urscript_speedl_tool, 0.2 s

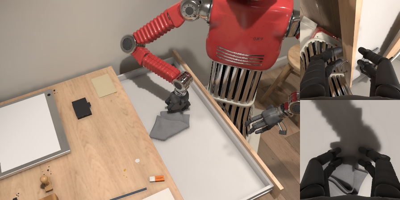R 85 1246 1000, -9 99 14, 97 5 25, 42, tips 18 -29 146, 18 29 147, -18 29 146, -18 -30 146. L 416 1156 793, -58 81 6, -77 -53 -34, 39, tips 19 27 146, 18 -27 146, -18 -28 146, -18 28 146. Camera 1793, -3 76 65, 100 4 0

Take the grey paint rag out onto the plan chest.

speedl(in_tool([-0.001, -0.010, -0.010, 0.00, 0.00, 0.00]), a=5) # right
rq_move(188) # right
set_thumb([0.000, 0.017, -0.001]) # right
set_index([0.000, -0.020, 0.000]) # right
set_middle([0.000, -0.019, -0.002]) # right
set_ring([0.000, 0.017, -0.002]) # right
speedl(in_tool([0.000, 0.000, 0.000, 0.00, 0.00, 0.00]), a=5) # left
rq_move(176) # left
set_thumb([0.000, 0.000, 0.000]) # left
set_index([0.000, 0.000, 0.000]) # left
set_middle([0.000, 0.000, 0.000]) # left
set_ring([0.000, 0.000, 0.000]) # left
